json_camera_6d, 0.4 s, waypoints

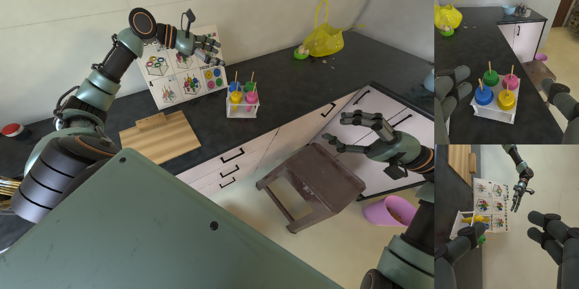R 312 -40 374, -85 -44 29, 0 -55 -84, 52, tips 0 -35 146, 12 34 147, -12 34 147. L 3 -317 511, 91 8 41, 16 83 -54, 89, tips 0 53 146, 12 -53 147, -12 -53 146. Base. Head 32 57. Camera 544, 0 -54 -84
{"right": {"position": [0.312, -0.040, 0.374], "rotation": [-0.530, 0.712, -0.462, -0.002, -0.545, -0.838], "gripper": 0.052, "thumb": [0.000, -0.035, 0.146], "index": [0.012, 0.034, 0.147], "middle": [-0.012, 0.034, 0.147]}, "left": {"position": [0.003, -0.317, 0.511], "rotation": [0.382, -0.553, -0.740, 0.163, 0.829, -0.535], "gripper": 0.089, "thumb": [0.000, 0.053, 0.146], "index": [0.012, -0.053, 0.147], "middle": [-0.012, -0.053, 0.146]}, "base": [0.000, 0.000, 0.000], "head": [0.557, 0.995]}

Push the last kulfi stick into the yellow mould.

{"right": {"position": [0.313, -0.040, 0.374], "rotation": [-0.530, 0.712, -0.462, -0.002, -0.545, -0.838], "gripper": 0.053, "thumb": [0.000, -0.036, 0.146], "index": [0.012, 0.035, 0.147], "middle": [-0.012, 0.035, 0.147]}, "left": {"position": [0.000, -0.319, 0.507], "rotation": [0.414, -0.549, -0.726, 0.172, 0.830, -0.530], "gripper": 0.090, "thumb": [0.000, 0.054, 0.146], "index": [0.012, -0.053, 0.147], "middle": [-0.012, -0.053, 0.147]}, "base": [0.000, 0.000, 0.000], "head": [0.556, 0.995]}
